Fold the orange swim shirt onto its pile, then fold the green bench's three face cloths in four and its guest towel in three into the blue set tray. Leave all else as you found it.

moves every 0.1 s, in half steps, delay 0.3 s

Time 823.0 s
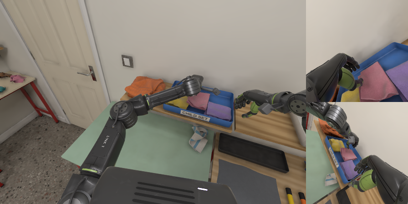C542 R586611359495597523478477595027t515526624i521568625m504568625r487569622l472571609e620611267 L554625413519590540466544417032t515476624i521429626m504430625r488429622l472427609e464607351

R485514478511512501500 L446502454509506496500e429504504
R485514478512512502500 L444504453509506496500e433508501
R484514480512512502500 L444502453509506496500e436512499
R485512478511512501500 L446502454509504496500e438508495
R487512479511510501500 L451502457509504496500
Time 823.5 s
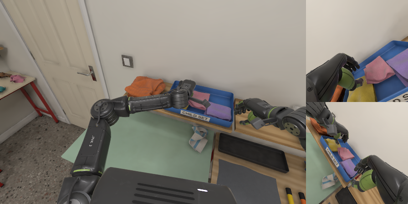C542 R584615353497594534490466594027t515526624i521568625m504568625r487569622l472571609e624615258 L541625400522584549465554423032t515476624i521429626m504430625r488429622l472427609e444608353

R487512482511510501500 L458502460506506497500
R490508485507508499500 L466502470505504498500
R491506491504504500500 L475500479504502497500
R496502495 L486498488
hold
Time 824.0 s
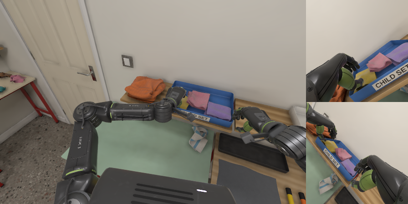C542 R580618349500590543499457590027t515526624i521568625m504568625r487569622l472571609e625618253 L529625390528579554464561430032t515476624i521429626m504430625r488429622l472427609e430611351

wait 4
L498498499
hold
hold
hold
L507498504499500502500t500496501i500506500m500505500r500506500l500505500
L516498509496498503500
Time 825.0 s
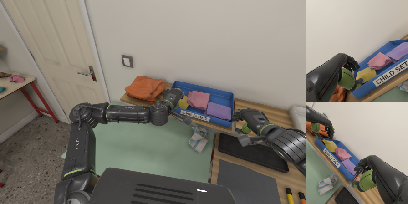C542 R580619349500590544500456590027t515526624i521568625m504568625r487569622l472571609e625618252 L528625389528579555464562430032t515476624i521429626m504430625r488429622l472427609e428611351

L526498515495498502500t500496500i500507500m500505500r500506500l500505500
L537498520492498502500t500494500i500505500m500505500r500505500l500505500
L544498524489496503500t500494498i500504499m500502499
L545498525489496503500t500496500i500502500m500503500e559488505
L547498526489496503500t500495499i500504499m500502500e558486503
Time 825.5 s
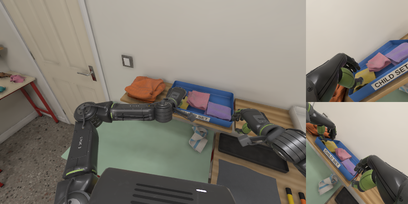C542 R580619349500590544500456590027t515526624i521568625m504568625r487569622l472571609e625618252 L533626392526582551464558427020t515471625i521437626m504436625r488436622l472434609e435611352

L546500528489496503500t500500501i500499500e564490501
L546500528489496503500i500499500e563494498
L546500528490496501500e564496497
L543500529490498501500t500501500
L542506531490498501500
